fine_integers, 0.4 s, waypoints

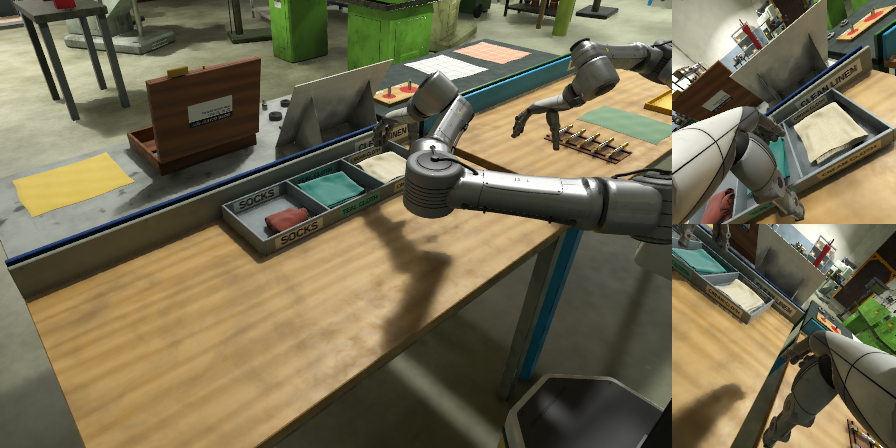R 519 -155 156, 2 0 -100, 100 1 2, 104, tips 9 -10 133, 25 112 135, 7 112 135, -12 113 131. L 737 185 162, 6 0 -100, -100 -1 -6, 100, tips 9 7 134, 25 -109 135, 6 -109 135, -12 -108 131. Base. Camera -64 1094 755, 62 -53 -58, -65 -76 -1
51905,-15507,15582,21955,22243,219,10370,882,-963,13306,2534,11180,13493,693,11241,13522,-1161,11279,13109,73714,18483,16162,-22062,21788,-700,9991,917,716,13356,2490,-10868,13542,632,-10922,13543,-1159,-10837,13135,0,0,0

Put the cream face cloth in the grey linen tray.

51256,-15586,16170,21955,22237,195,10370,835,-965,13305,2534,11288,13437,687,11300,13514,-1155,11331,13082,66847,23622,16453,-22037,21947,-422,10324,917,1064,13323,2490,-11268,13542,627,-11277,13588,-1183,-11288,13149,-6,-18,0
